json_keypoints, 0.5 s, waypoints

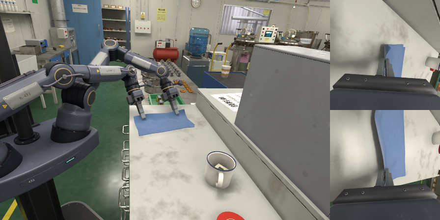R 262 396 29, 56 -14 -82, 70 -45 56, 3. L 360 547 28, 56 -14 -81, 69 -45 56, 2. Camera 790 -213 456, -50 75 -43, 82 57 6
{"right": {"points": [194.4, 412.5, 127.2, 254.0, 401.1, 23.1, 269.8, 390.9, 35.7]}, "left": {"points": [293.1, 564.2, 126.2, 368.2, 541.8, 34.7, 352.7, 551.9, 22.2]}}

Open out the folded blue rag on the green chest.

{"right": {"points": [188.6, 413.9, 124.6, 247.2, 405.3, 19.4, 265.0, 393.8, 33.3]}, "left": {"points": [286.5, 564.1, 122.7, 361.1, 545.6, 30.1, 347.2, 554.8, 19.1]}}
